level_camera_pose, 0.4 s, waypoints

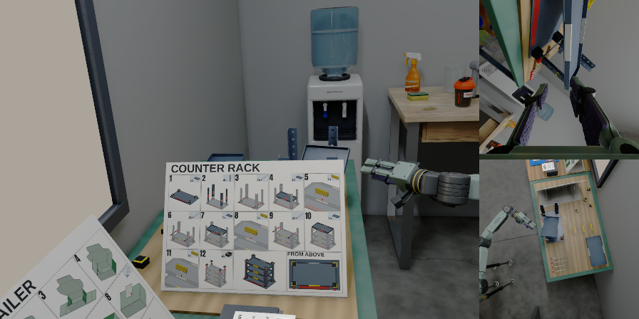R 346 481 1169, -53 12 84, -59 -77 -26, 40. Base. Camera 627, -2 33 94, 100 7 0
R587620542447512584441423474040 B500500500

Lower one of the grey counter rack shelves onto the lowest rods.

R572631540429479567473420446040
